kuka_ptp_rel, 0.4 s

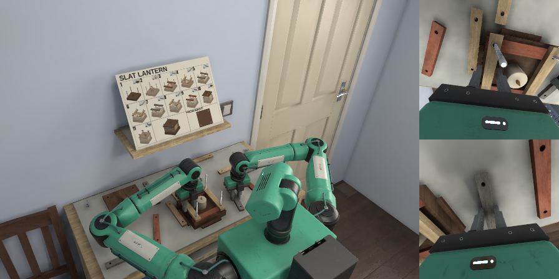R joints 95 46 -90 124 -85 91 -89, 461 -168 26, 0 0 -100, -23 -97 0, 23. L joints 88 28 -76 114 93 -103 86, 484 65 69, 0 1 -100, 1 -100 -1, 33. Torso joints 532. Base. Camera -385 572 1139, 67 -46 -58, -54 -84 4

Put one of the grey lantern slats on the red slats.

R: PTP_REL {A1 6.14, A2 -2.45, A3 3.73, A4 -0.86, A5 8.30, A6 3.91, A7 12.94}
R: GRIP(0.0)
L: PTP_REL {A1 5.60, A2 5.96, A3 -4.18, A4 0.18, A5 3.89, A6 4.65, A7 -5.56}
L: GRIP(35.9)
